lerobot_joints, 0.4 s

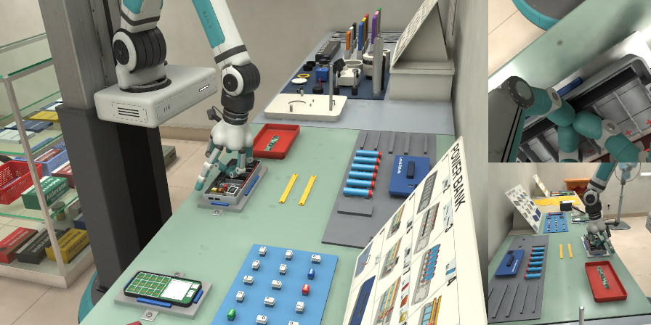R joints 14 21 132 -7 39 -18, 370 -99 787, -23 -2 -97, 96 17 -23, 2, tips 0 -7 132, 101 -33 138, 7 7 134, -6 7 134, -102 -33 138. Torso joints 597. Base. Camera 972 -1015 1343, -46 77 -44, 87 48 -7
{"j1.pos": 14.4, "j2.pos": 21.4, "j3.pos": 132.5, "j4.pos": -7.2, "j5.pos": 38.6, "j6.pos": -18.3, "grip.pos": 1, "thumb_x.pos": 0.0, "thumb_y.pos": -7.1, "thumb_z.pos": 132.3, "index_x.pos": 101.2, "index_y.pos": -33.3, "index_z.pos": 138.0, "middle_x.pos": 6.8, "middle_y.pos": 7.4, "middle_z.pos": 133.7, "ring_x.pos": -6.4, "ring_y.pos": 7.1, "ring_z.pos": 133.5, "little_x.pos": -101.5, "little_y.pos": -32.9, "little_z.pos": 137.9, "t1.pos": 597.3, "forward.pos": 0.0, "left.pos": 0.0, "turn_left.pos": 0.0}

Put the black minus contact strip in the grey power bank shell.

{"j1.pos": 14.6, "j2.pos": 21.2, "j3.pos": 132.3, "j4.pos": -7.2, "j5.pos": 39.0, "j6.pos": -18.5, "grip.pos": 0, "thumb_x.pos": 0.0, "thumb_y.pos": -5.0, "thumb_z.pos": 130.8, "index_x.pos": 101.2, "index_y.pos": -33.4, "index_z.pos": 137.9, "middle_x.pos": 3.8, "middle_y.pos": 5.5, "middle_z.pos": 131.4, "ring_x.pos": -3.1, "ring_y.pos": 5.2, "ring_z.pos": 130.7, "little_x.pos": -101.6, "little_y.pos": -32.8, "little_z.pos": 137.8, "t1.pos": 597.3, "forward.pos": 0.0, "left.pos": 0.0, "turn_left.pos": 0.0}
